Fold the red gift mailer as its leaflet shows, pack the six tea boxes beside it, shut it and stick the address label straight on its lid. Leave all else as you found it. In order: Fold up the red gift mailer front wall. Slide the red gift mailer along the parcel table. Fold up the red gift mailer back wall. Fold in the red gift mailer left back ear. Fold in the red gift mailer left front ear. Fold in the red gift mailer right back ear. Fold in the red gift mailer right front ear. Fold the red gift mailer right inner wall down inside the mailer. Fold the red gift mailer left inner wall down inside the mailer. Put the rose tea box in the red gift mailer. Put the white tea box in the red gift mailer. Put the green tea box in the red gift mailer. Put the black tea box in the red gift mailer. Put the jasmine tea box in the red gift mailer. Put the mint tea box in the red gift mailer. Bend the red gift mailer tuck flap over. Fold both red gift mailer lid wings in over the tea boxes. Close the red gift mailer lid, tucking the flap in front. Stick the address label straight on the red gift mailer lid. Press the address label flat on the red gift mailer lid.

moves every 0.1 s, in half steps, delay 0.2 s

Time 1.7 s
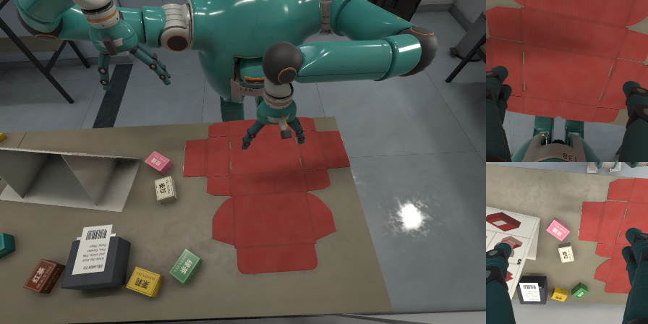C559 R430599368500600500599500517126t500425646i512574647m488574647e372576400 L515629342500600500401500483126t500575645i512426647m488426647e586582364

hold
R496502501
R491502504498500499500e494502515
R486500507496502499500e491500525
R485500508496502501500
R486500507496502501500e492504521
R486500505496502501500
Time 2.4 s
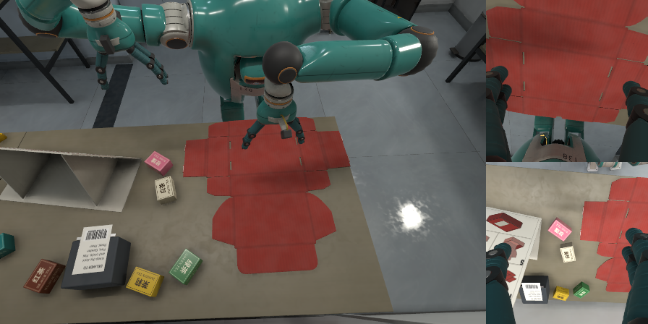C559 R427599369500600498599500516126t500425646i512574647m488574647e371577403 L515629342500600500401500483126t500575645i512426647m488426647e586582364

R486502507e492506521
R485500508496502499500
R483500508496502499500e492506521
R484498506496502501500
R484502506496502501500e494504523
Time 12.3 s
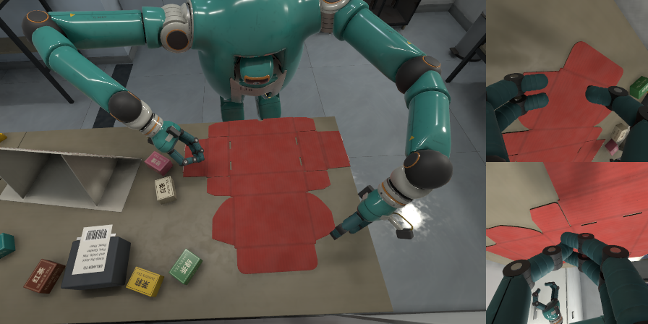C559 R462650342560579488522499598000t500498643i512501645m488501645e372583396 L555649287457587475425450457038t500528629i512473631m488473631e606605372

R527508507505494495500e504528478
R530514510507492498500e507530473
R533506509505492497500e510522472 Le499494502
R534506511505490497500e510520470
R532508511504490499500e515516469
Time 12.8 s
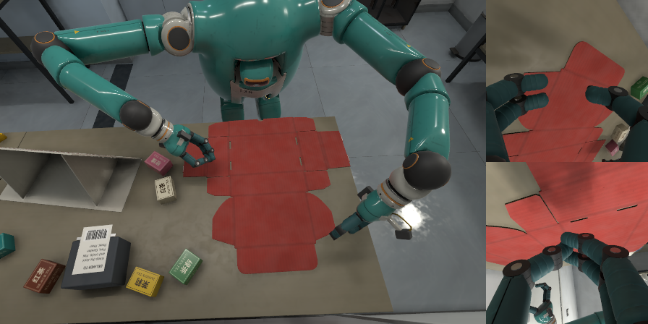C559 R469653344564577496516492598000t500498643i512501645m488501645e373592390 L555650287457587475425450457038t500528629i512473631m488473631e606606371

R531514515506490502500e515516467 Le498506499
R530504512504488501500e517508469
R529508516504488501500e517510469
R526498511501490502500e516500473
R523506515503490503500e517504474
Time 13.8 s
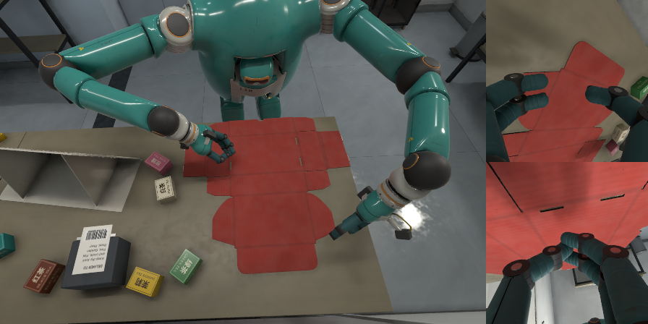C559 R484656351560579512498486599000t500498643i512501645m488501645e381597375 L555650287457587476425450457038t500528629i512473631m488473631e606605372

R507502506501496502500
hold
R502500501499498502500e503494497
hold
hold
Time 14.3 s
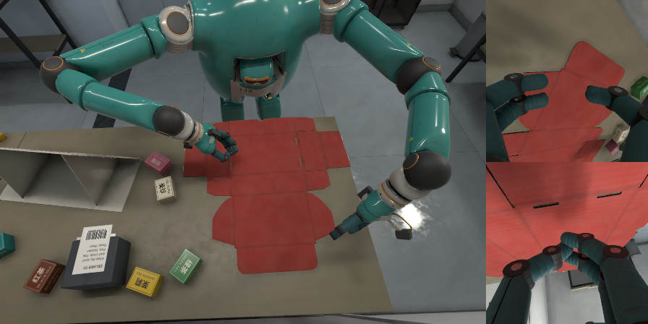C559 R486656352558580515495486599000t500498643i512501645m488501645e383597372 L555649287457587475425450457038t500528629i512473631m488473631e606605372

hold
hold
R502502501i500486493m500486493 L535494507496498507500t500505500i500495500m500495500
R502508501t500511494i500492496m500492496 L568492516492498514500i500496500m500496500
R502510501t500498500i500503500m500503500 L583494522490498516500t500507505i500488510m500488510
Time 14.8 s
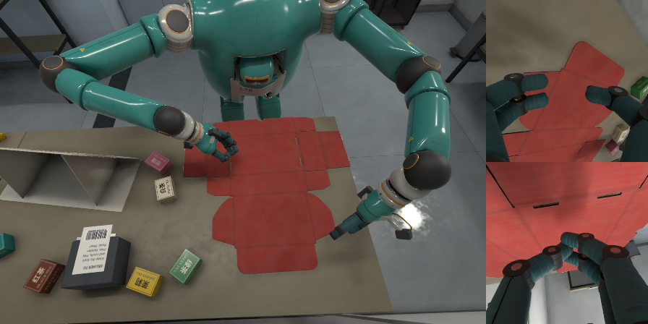C559 R486656352558580515494486599000t500498643i512501645m488501645e383596371 L555649287457587475425450457038t500528629i512473631m488473631e606605372

R502510501t500492502i500507501m500507501 L581492522490500516500t500504506i500497500m500497500
R500510500t500488502i500511501m500511501 L577492521491500518500t500505506i500492509m500492509
R498510499t500492502i500507501m500507501 L578492519491500518500t500504505i500497503m500497503
R500510500t500492501i500508501m500508501 L580494519491498516500t500512510i500490510m500490510
R502510501 L581492522490498516500t500507505i500499502m500499502
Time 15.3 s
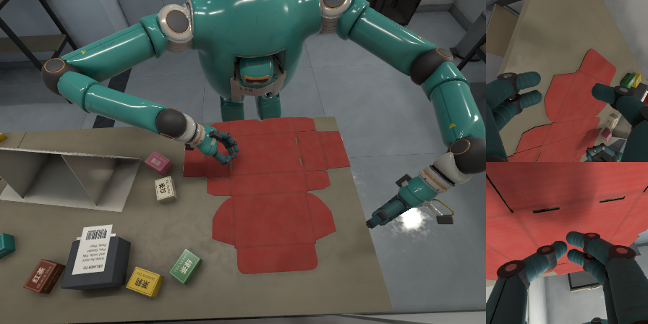C559 R486659352558580515494486599003t500489645i512509646m488509646e384598371 L577647293444576467435435462057t500536636i512463638m488462638e621608384

R500510500t500494500i500506500m500506500 L579492521490500516500t500508506i500494505m500494505
R500510500i500504500m500504500 L579492521491500516500t500500501i500500502m500500502
R500510500t500496500i500504500m500504500 L577492521491500516500t500505502i500491503m500491503
R500510500t500496500i500504500m500504500 L571494519489498518500t500507501i500492502m500492502
R500510500i500504500m500504500 L537508523488500522500t500516501i500484501m500484501
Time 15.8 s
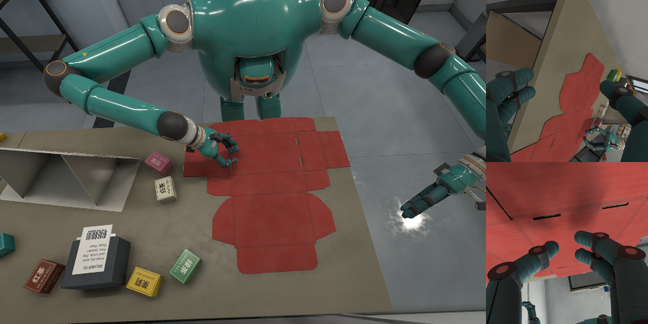C559 R486662352558580515494486599019t500482645i512517646m488517646e384599371 L599644298433563460446422468074t500547645i512455645m488455645e629612395

R502510501t500496500i500504500m500504500 L500522529487500525500t500509501i500498500m500498500
R502510501i500503500m500503500 L481528530484500527500t500507500i500493500m500493500
R500510500 L480528530483500526500t500501500i500498500m500498500
L480528530484500527500t500509500i500488500m500488500
R500502500i500501500m500501500 L481528530484500527500t500506500i500497500m500497500
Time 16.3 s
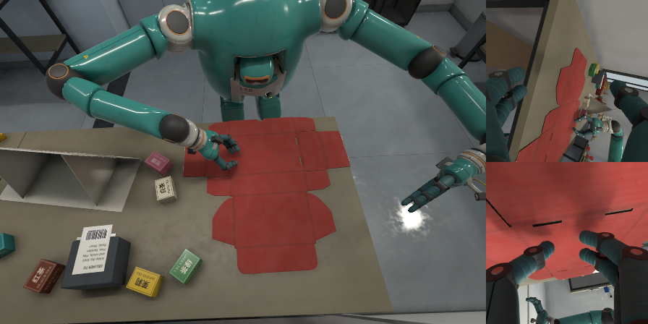C559 R486664352558580515494486599028t500477645i512522647m488522647e384601370 L604647305423544453463410477098t500560646i512445647m488445647e633620405

L481528530484500527500t500508499i500491499m500491499
L482526528485500525500t500509500i500490500m500490500
L490516516490500516500t500508500
Lt500505500i500494500m500494500
L500500500
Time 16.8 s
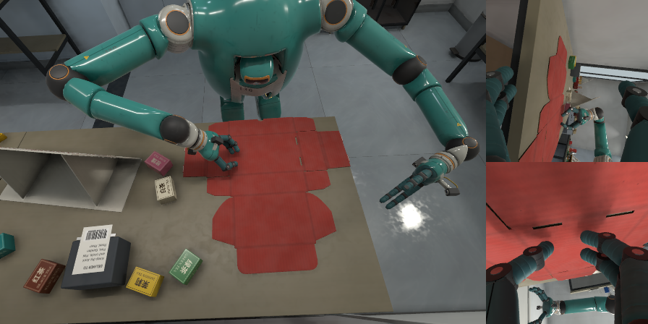C559 R486665352558580515494486599030t500476645i512523647m488523647e384601370 L598654313416515448487401492126t500572646i512429647m488429647e632635415

hold
hold
R500504500
R500508500
R500508500
R500508500
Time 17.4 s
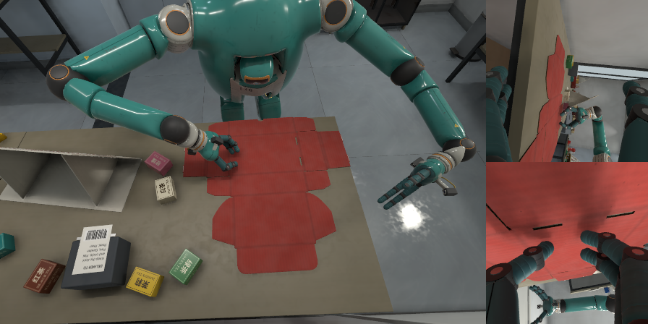C559 R486665352558580515494486599030t500476645i512523647m488523647e384601370 L598654313415514448488401493126t500575646i512426647m488426647e631637416

R502508501
R502508501
hold
R500506500
Rt500498501
hold
R501506502i500499500
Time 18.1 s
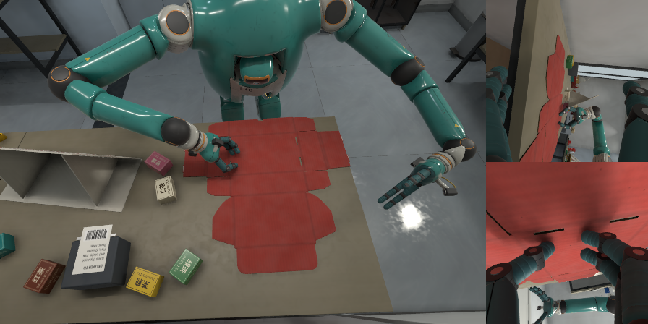C559 R486667352558580514494486599029t500477645i512524646m488523647e385602370 L598654313415514448488401493126t500575646i512426647m488426647e631637416

R511506505
R525506509t500497501
R539506510
R544506512
R548506513t500497501i500500501 L500500500
R548506513t500496501e536518468
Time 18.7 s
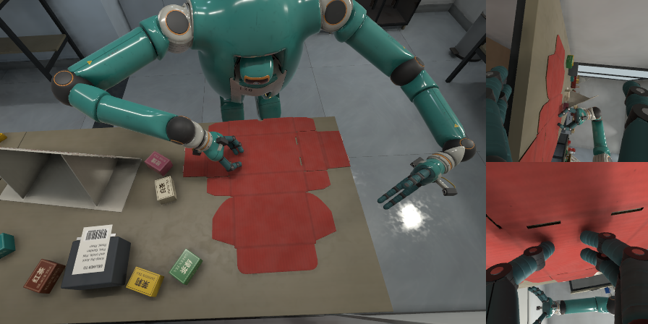C559 R490667353558580514494487599029t500477645i512523646m488523647e387604367 L598654313415514448488401493126t500575646i512426647m488426647e631637416

R548506513
R548506513
R548506513
R548506513i500501501
R546506513t500498501
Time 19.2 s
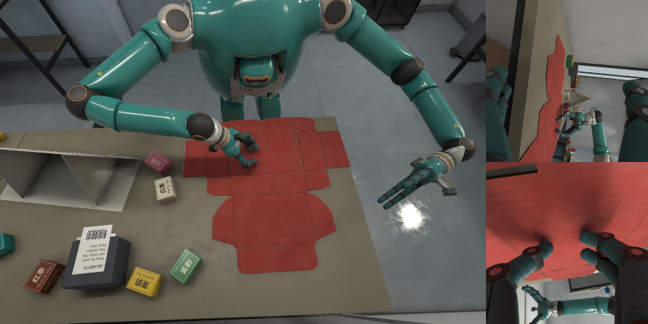C559 R503667356558580514494487599030t500475645i512522647m488523647e396609359 L598654313415514448488401493126t500575646i512426647m488426647e631637416

R544506512i500502500
R539506510
R528506510i500502500
R515506506t500499501
Ri500499500
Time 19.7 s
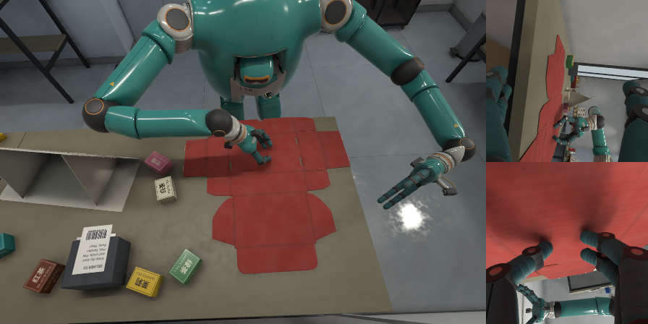C559 R515667359558580514494487599031t500475645i512523647m488523647e406614353 L598654313415514448488401493126t500575646i512426647m488426647e631637416

Ri500499500
hold
Rt500497501i500501500m500501500
R499494502
R498484501t500494501i500504500m500504500e499484496
R500484500498500508500t500489500i500510500m500510500
R500492500494498515500t500498499i500503500m500503500
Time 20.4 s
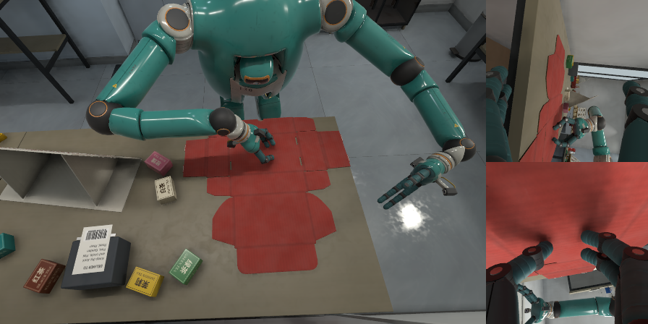C559 R516667359558580514495487599032t500475646i512524647m488524647e408614352 L598654313415514448488401493126t500575646i512426647m488426647e631637416

R501496498491498516500t500493499i500509500m500509500
R500498500493498517500t500498499i500503500m500504500
R500498500493498519500t500489500i500512500m500512500
R501498498491498518500t500497500i500503500m500503500
R501498498491498518500t500491500i500510500m500510500
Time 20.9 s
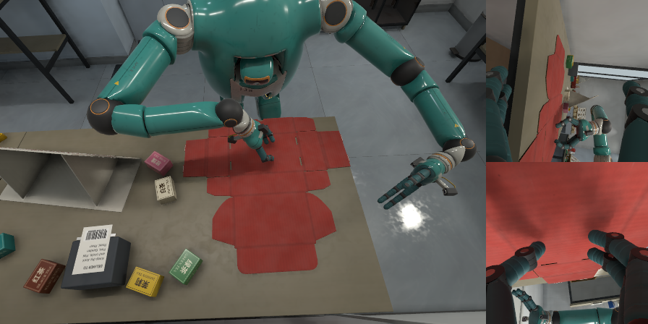C559 R516664359548587511495491599051t500465646i512533647m488533647e413609348 L598654313415514448488401493126t500575646i512426647m488426647e632637416

R500498500493498517500t500485500i500515500m500515500
R500498500495500511500t500481500i500523500m500523500
Rt500482500i500519500m500519500
Rt500488499i500512499m500512499
hold
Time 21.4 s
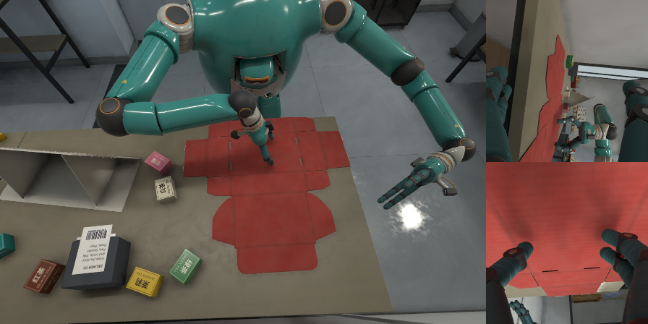C559 R516664359534594505494497600086t500448646i512551648m488551647e422606345 L598654313415514448488401493126t500575646i512426647m488426647e632637416

hold
R500504500t500499500
R499508502
R501512502
R501512502
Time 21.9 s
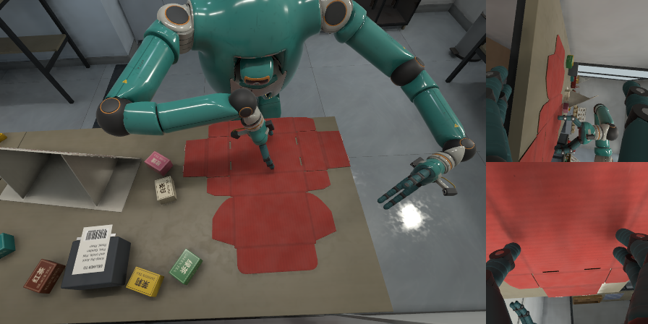C559 R515664359534594505494497600109t500436645i512563647m488563646e422606345 L598654313415514448488401493126t500575646i512426647m488426647e632637416

R499512502
R499510502
R500508500
hold
R510500503
